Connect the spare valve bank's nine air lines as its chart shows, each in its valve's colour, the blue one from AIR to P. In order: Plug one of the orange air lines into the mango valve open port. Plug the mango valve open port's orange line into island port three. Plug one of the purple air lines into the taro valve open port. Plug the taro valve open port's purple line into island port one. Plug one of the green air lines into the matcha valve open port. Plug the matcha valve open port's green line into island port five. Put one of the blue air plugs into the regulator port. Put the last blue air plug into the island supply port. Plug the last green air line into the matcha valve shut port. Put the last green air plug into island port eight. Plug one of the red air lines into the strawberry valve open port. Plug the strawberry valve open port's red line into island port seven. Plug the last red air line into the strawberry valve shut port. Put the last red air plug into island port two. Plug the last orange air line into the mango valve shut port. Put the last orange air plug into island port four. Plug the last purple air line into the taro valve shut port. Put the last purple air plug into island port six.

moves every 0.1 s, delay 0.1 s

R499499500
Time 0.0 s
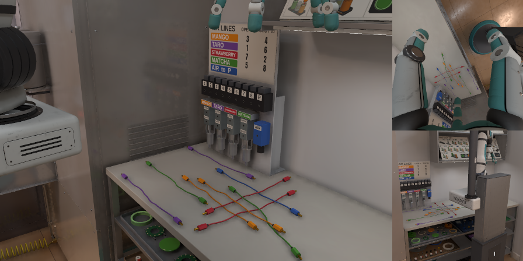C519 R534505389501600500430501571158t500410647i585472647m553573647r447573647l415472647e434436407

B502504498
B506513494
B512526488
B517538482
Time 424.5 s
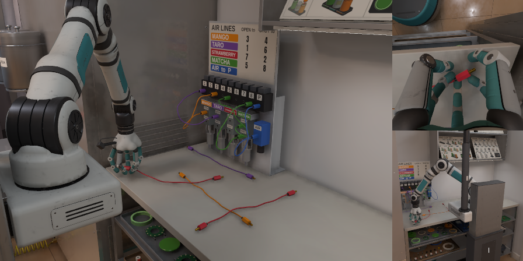C519 R440643554501600501538499593032t500475643i543486647m518524641r490513647l488496647e436504486

Rt500504498m497499499
hold
hold
Rt500492506m498492501
hold
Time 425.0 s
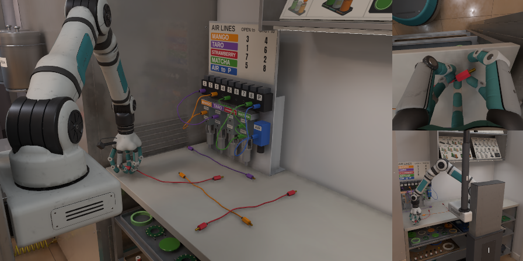C519 R440643554501600501538499593026t500481640i543486647m514524641r490513647l488496647e436504486

Rt500494505m498493502
Rm500499503
Rm501501503
Rm502502503
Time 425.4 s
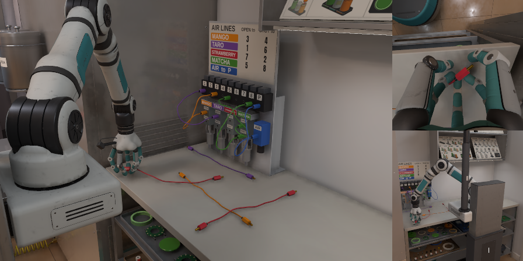C519 R440643554501600501538499593028t500474647i543486647m513518645r490513647l488496647e436504486

hold
hold
hold
R500499498500500504500
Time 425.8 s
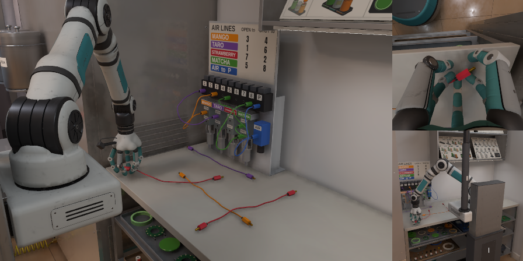C519 R440643554501600501538499593029t500474647i543486647m515520647r490513647l488496647e436504486

R501499498501500508500
R502498498501500512500
R503498498501500515500
R503498499501500516500
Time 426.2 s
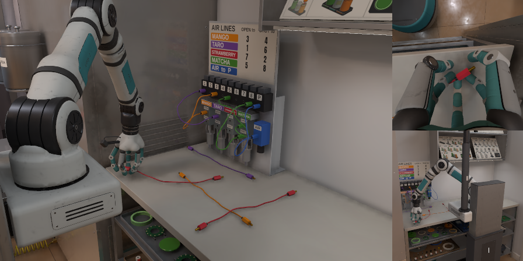C519 R440643554487599501538504593029t500474647i543486647m515520647r490513647l488496647e439504486

R502499499502500517500
R502499499502500517500
R503499499501500517500
R503499499501500517500
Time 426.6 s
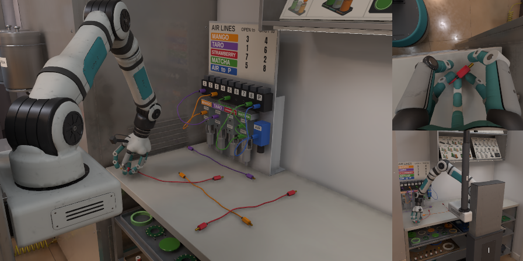C519 R441643554463593503536511593029t500474647i543486647m515520647r490513647l488496647e447507487

R502500498502500517500
R502499498502500515500
R502499499501500513500
R502499499501500510500
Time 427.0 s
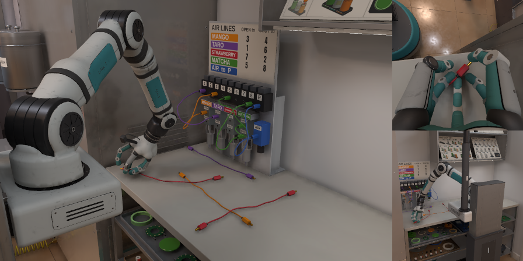C519 R441642554442581505532517593029t500474647i543486647m515520647r490513647l488496647e455513488

R502499498501500507500
R500499498500500504500
hold
hold
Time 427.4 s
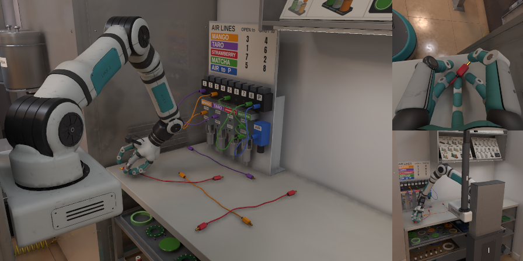C519 R442642554435576505530520593029t500474647i543486647m515520647r490513647l488496647e459517489

hold
hold
Rt500512500i492503502m495493500
hold
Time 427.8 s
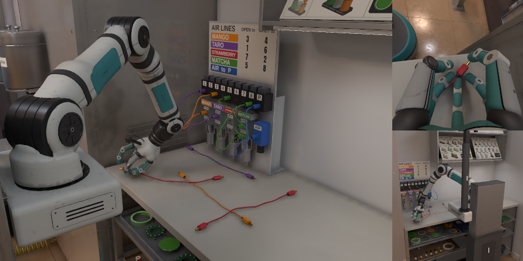C519 R442642554435576505531520593029t500474647i542486647m515519647r490513647l488496647e459517489

Ri492503502m495493500
Ri492503502m495493499
Ri492503501m495493499
Ri492503501m495494499l501500499
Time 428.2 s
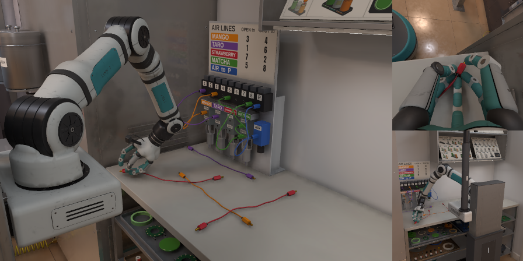C519 R442642554435576505531520593014t500485647i533490650m509511647r490513647l488496647e459517489

Ri490503500m494494499
Ri489503499m497496499
Ri488504497m499498499
Ri486504495l501501500
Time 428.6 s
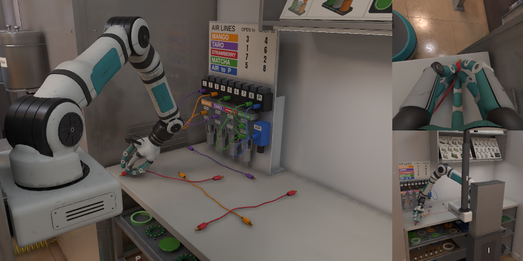C519 R442642554435576505531520593010t500485647i521493650m504506647r490513647l488496647e459517489

Ri487504495m500501499l502502499
Ri489504496
Rm501501500l503502499
Rt500506500m499497498r505493499l509503496
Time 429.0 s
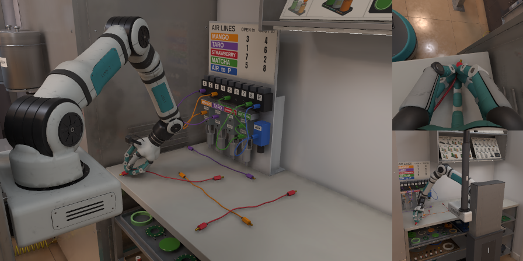C519 R442642554435576505531520593011t500486647i510496647m503508646r490514647l488497647e459517489

Rm499496498l508503497
Rr506492498l510503496
Rt500504499r505492497l507502497
Rl505502497
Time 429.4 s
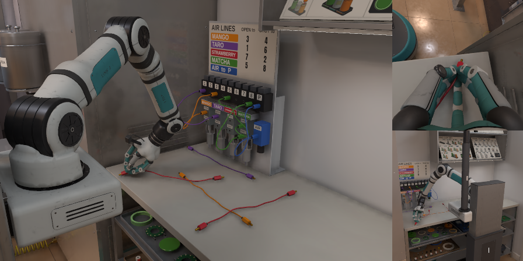C519 R442642554435576505531520593006t500488648i510497647m503508646r493511648l491497647e459517489

hold
hold
hold
hold
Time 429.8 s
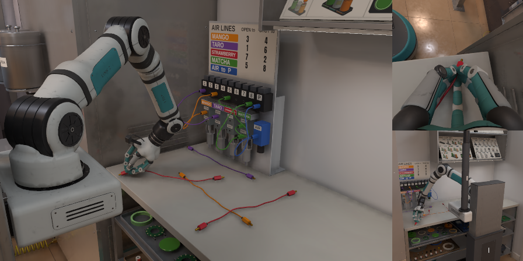C519 R442642554435576505531520593006t500488649i510497647m503507646r493510648l491496647e459517489

hold
R507490498501503499500
R514480497501506498500
R523468496502509496500
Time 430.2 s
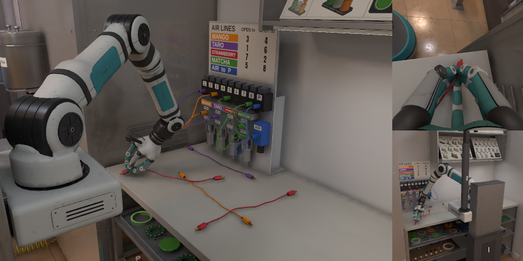C519 R444640554436576508534519592006t500488649i510497647m504507646r493510648l491496647e459515488

R529461496502511495500r505494496
R532457496503512495500
R531457497503512495500
R531457497503512494500
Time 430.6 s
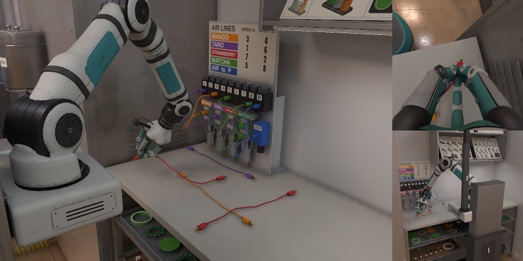C519 R457623553444580521550513586006t500488649i510497648m504507646r492510648l491496647e461501478

R531457496504512494500
R531456496505512495500
R531457496505512495500
R531457497505512494500
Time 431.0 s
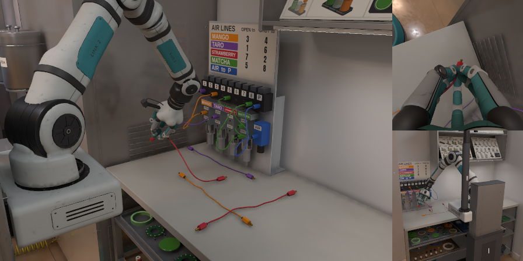C519 R471604553456582536566503575006t500488649i510497648m504507646r492510648l491496647e460488465

R531457497505512494500
R531457496506512494500
R531458496506512495500
R531457496506512495500
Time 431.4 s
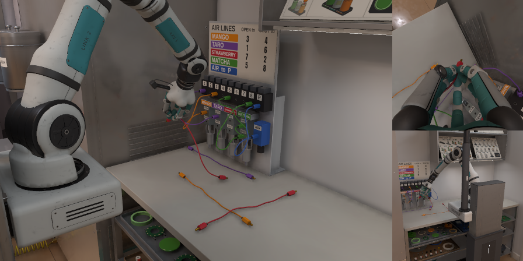C519 R485586552471582549578491562006t500488649i510497648m504507646r492510648l491496647e456479452

R531457497507512494500
R529458495507513495500
R525461491506514496500
R516469484505516497500
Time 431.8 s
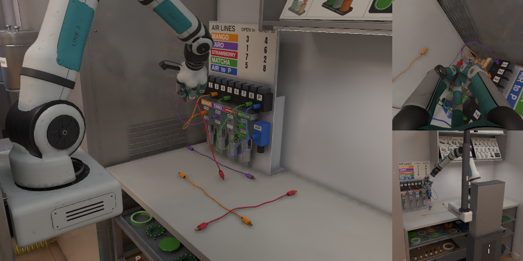C519 R499568551487578561587480544006t500488649i510497648m504507646r492510648l491496647e452474442

R505478479504518499500
R495487474503518501500
R489493471502518502500
R485496469502518503500
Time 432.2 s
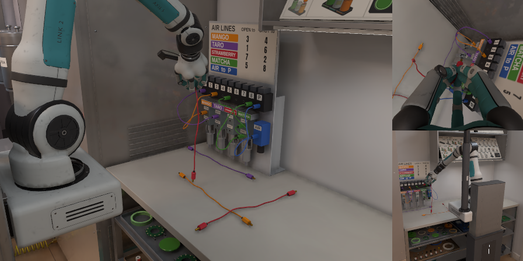C519 R501560542505574567596478518006t500488649i510497648m504507646r492510648l491496647e443469430

R483498468503518504500
R483499467504517504500
R483499467505517504500
R484501469506517504500
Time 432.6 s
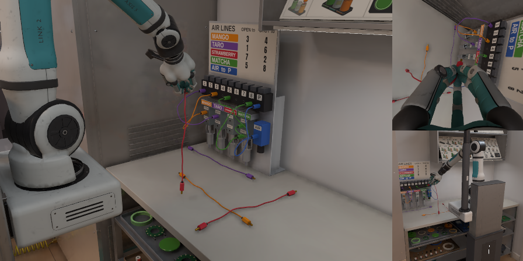C519 R494559528519571567598483491006t500488649i510497648m504507646r492510648l491496647e431467415

R486503474506516504500
R491508483506516504500
R496512494506516504500
R500511503505511501500
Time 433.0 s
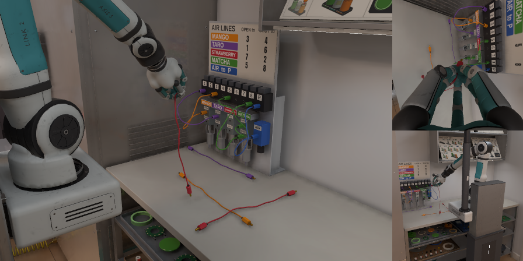C519 R489561519532566568593491465006t500488649i510497648m503507646r493510648l491496647e423468403

R503509506503507498500
R505509504501506497500
R504509504501507497500
R504510509502507498500
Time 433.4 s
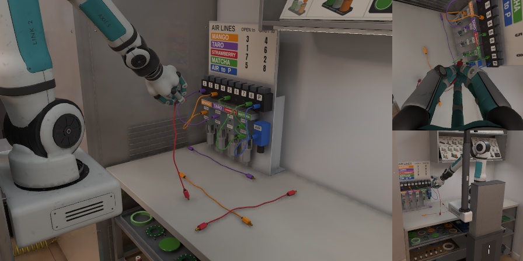C519 R490566522541562566588491454006t500488649i510497648m503507646r493510648l491496647e426467406

R509518521503510502500
R515528532505513505500
R517533538506514506500
R517533538507514505500
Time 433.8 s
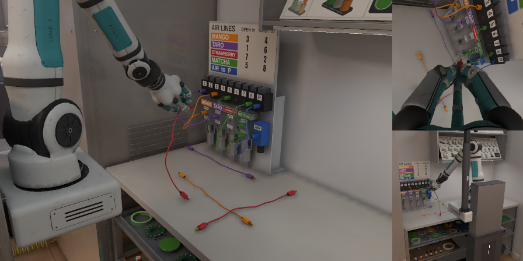C519 R495575532550561562580497440006t500488649i510497648m503507646r493510648l491496647e434467422

R516532536509514504500
R516532536511514504500
R517532536512514503500
R518531536513513501500
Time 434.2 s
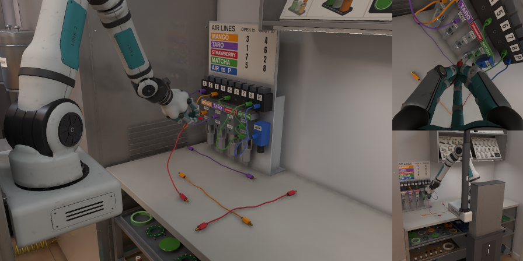C519 R503590549559556558565511424006t500488649i510497648m503507646r493510648l491496647e443474449

R521527536513512500500
R525522535513510499500
R529513530510508499500
R530504524507505498500
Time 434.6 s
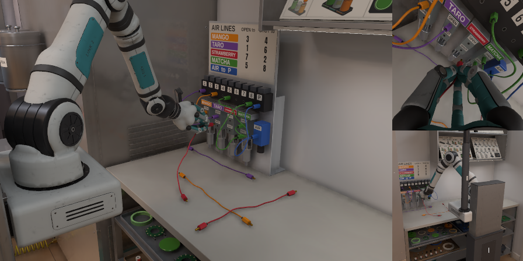C519 R513602565568546556551525418006t500488649i510497648m504507646r493510648l491496647e450489470

R525499517505503498500
R518498511504502499500
R509497505
hold
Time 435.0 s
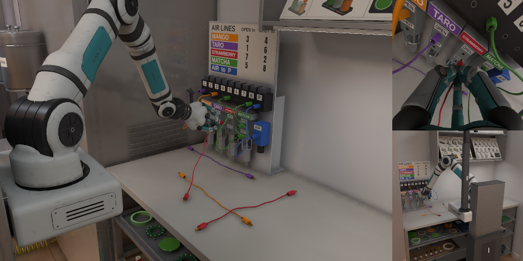C519 R523602573572541556547530417006t500488649i510497648m504507646r493510648l491496647e454497477

R500498499
hold
R501499499
R503499500501500499500
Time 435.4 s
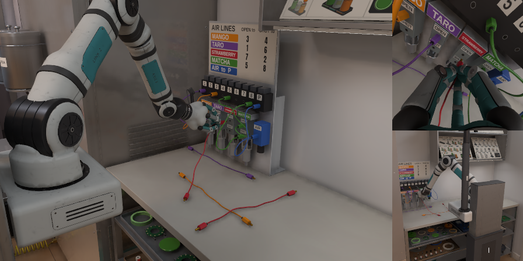C519 R523602573572541556548530417006t500488649i510497648m504507646r493510648l491496647e455497477

R504500502501500498500
R505500503501500498500
R505500503501500498500
R504500502
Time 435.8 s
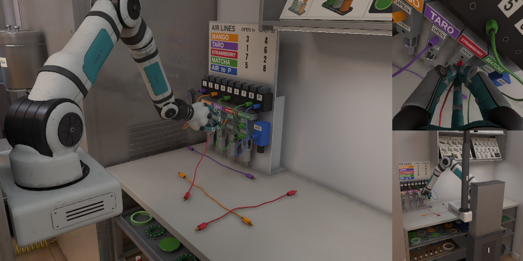C519 R525602575573539557548530418006t500488649i510497648m504507646r493510648l491496647e456499478

R503499501
R503498501
R504498501
R504499502
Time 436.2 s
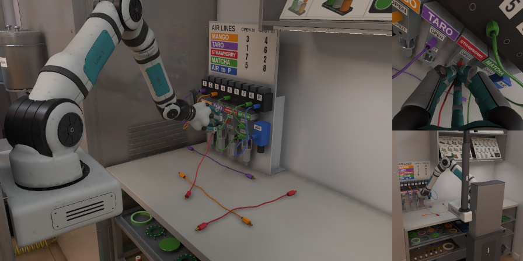C519 R527602576573538557548529418006t500488649i510497648m504507646r493510648l491496647e456500479

R504499502
R503498501
hold
R502499500
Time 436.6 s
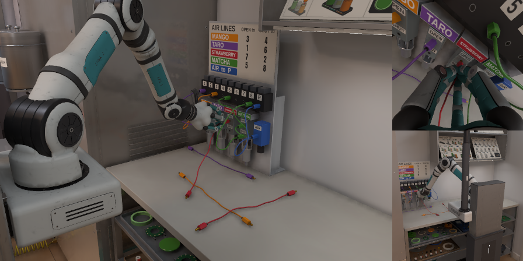C519 R528602577573538557548529418006t500488649i510497648m504507646r493510648l491496647e457501479

R502499500
R503498500
R505498502
R507498503500500501500
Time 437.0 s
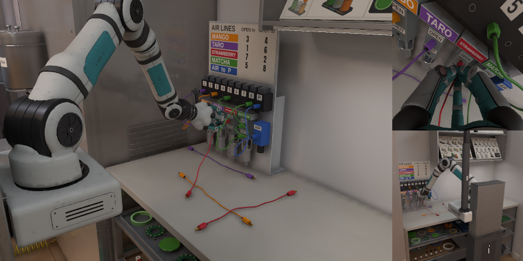C519 R528602577573538557548530418006t500488649i510497648m504507646r493510648l491496647e457501479

R508497504
R509496505500500501500m499494497l507504496
R511498506m498492496r506493495l512506492
R511498506500500501500m498489494r507492495l515508489
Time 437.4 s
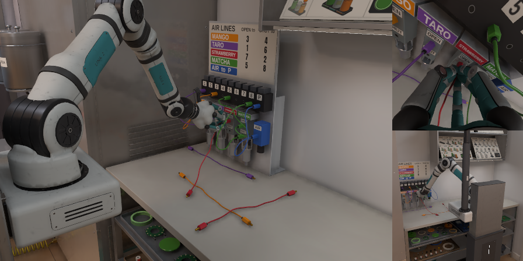C519 R530602578572540556548530417006t500488649i510497648m503507646r492509648l490496647e458502480

R509498505m497488494r506494496l515508489
Rm496486493r507491494l515509489
Rm497486493r510488492l514510489
Rm498485493l514510490
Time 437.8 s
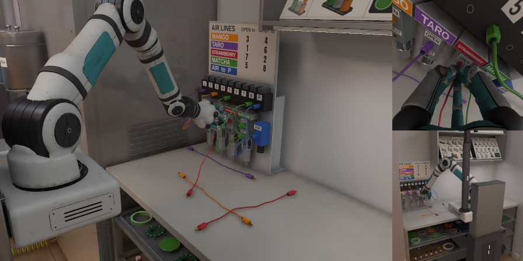C519 R530602578572541556547530417004t500488649i510496648m503506645r493509647l491496646e458502479

hold
hold
R505498503
R502498501
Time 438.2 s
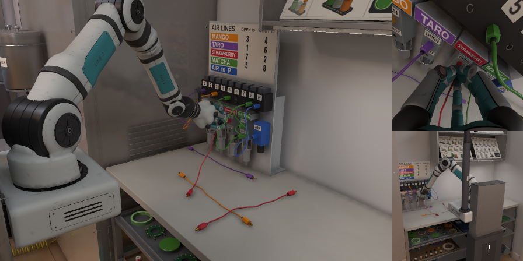C519 R530602578572541556547530417004t500488649i510496648m504506646r493508647l491496646e458502479

R499498499
R497498497
R497498497m498498498r504495497l505503498
R498498497m498499498
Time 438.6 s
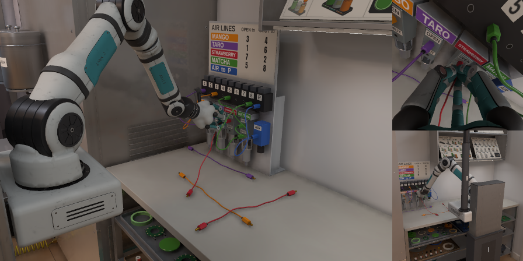C519 R530602578572541556548530417004t500488649i511495648m505504646r494508647l492496646e458501479

hold
Rr504494496
Rt500495499i508498501m505506501r495507501l492498501
Rt500489499
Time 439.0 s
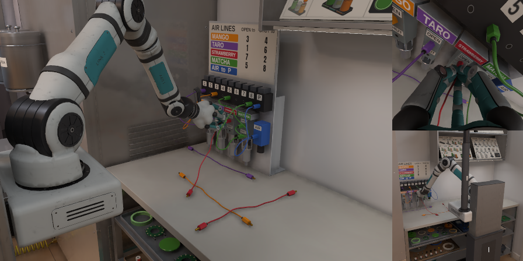C519 R529602578572541556548530417006t500488649i510496648m504507646r493510648l491496647e458501479

Rt500489499i508498500m506506501r495506501l492498501
Rt500488498i508497500m505507500r495507500l492498500
Rt500486499i508497500m505507500r495507500l492498500
Rt500488500i508497499m505507500r495507500l492498500
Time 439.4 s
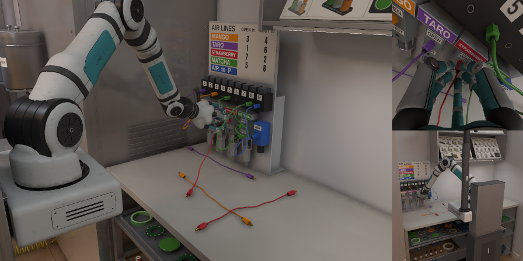C519 R529602577572541556548530417029t500474647i520493648m510514646r487518649l481494648e458500479

Rt500492500i508498499m505507499r495507499l492497499
Ri508498499m505507500r495506499l492497499
Ri509497500m506509501r495506499l492497499
Rm506508501r496505499l492498500
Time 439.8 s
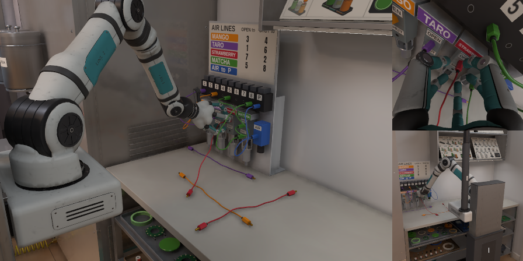C519 R529602577572541556548530417049t500463647i529491647m516523646r481526648l472491647e458500479

hold
Rl497499500
hold
R499498498
R494496494
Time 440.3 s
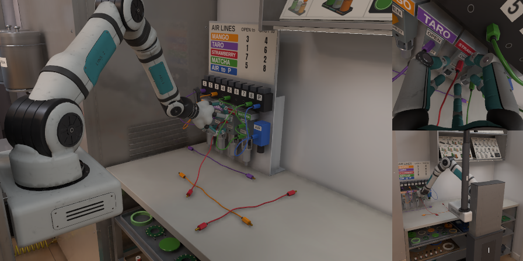C519 R529602577572541556548530417058t500463646i534489647m521529647r478530647l466489647e458500479

R489493490
R487491489
R486492488
R480495484
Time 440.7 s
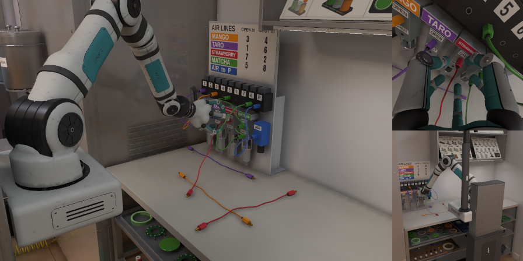C519 R525600574572541556548530417058t500463646i534489647m521529647r478530647l465489647e456497477

R472498478
R468498476
R468499476
R469499476
